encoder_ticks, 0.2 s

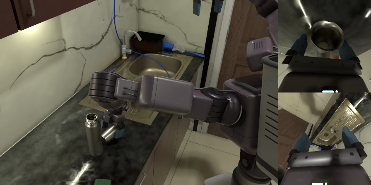R joints 133 34 -58 78 -56 115 -92, 454 72 593, 0 0 -100, 0 100 0, 94. L joints 95 96 -121 112 -99 63 -26, 453 526 49, -13 26 -96, -89 -46 -1, 94. Torso joints 221. Camera -464 730 893, 78 -30 -55, -35 -94 1
3567,2430,1388,2936,1409,3359,1000,94,3134,3141,673,3326,924,2765,1754,94,221

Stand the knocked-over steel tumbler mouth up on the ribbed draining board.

3565,2430,1388,2936,1409,3359,1000,94,3123,3131,665,3317,918,2746,1758,94,221
